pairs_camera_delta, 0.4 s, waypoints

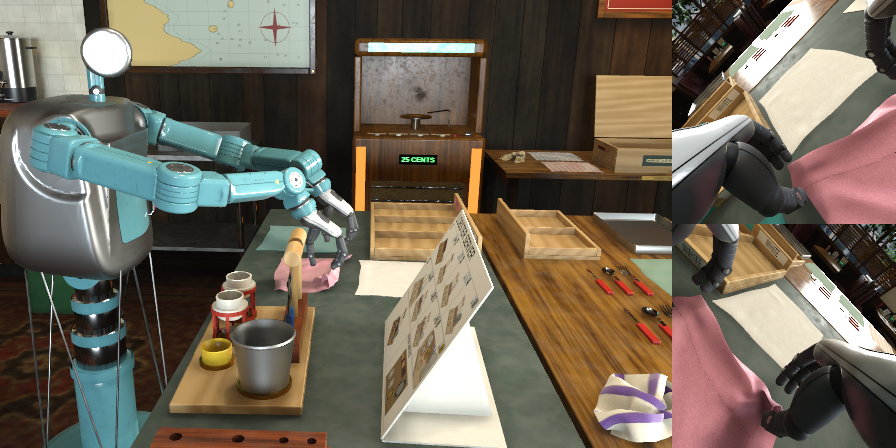R -31 95 1567, -9 95 29, 100 9 2, 36, tips 15 21 124, 21 72 125, 4 72 125. L 3 41 1744, -9 95 29, -99 -11 8, 36, tips 15 -21 124, 21 -72 125, 4 -72 125. Base. Camera 601, 1 -96 -28

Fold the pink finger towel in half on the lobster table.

R: position x=+0 y=-2 z=+0 rotation rx=+0.0 ry=-0.1 rz=+0.1 grip=-1 thumb thumb_x=+0 thumb_y=+0 thumb_z=+0 index index_x=+0 index_y=+0 index_z=+0 middle middle_x=+0 middle_y=+0 middle_z=+0 | L: position x=-1 y=-2 z=-1 rotation rx=+0.0 ry=+0.0 rz=+0.1 grip=+1 thumb thumb_x=+0 thumb_y=+0 thumb_z=+0 index index_x=+0 index_y=+0 index_z=+0 middle middle_x=+0 middle_y=+0 middle_z=+1
